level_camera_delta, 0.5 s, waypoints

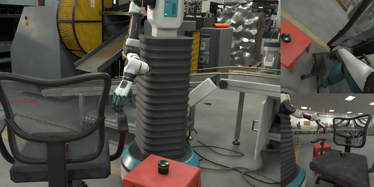R -62 450 1397, 5 98 18, -48 18 -86, 88, tips 15 -5 125, 21 98 125, 4 99 125, -12 99 122, -28 99 105. Camera 1165, 1 26 97, 100 -3 0

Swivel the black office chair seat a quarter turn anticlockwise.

R476522493516564503501t500500500i500501501m500500500r500500500l500501500
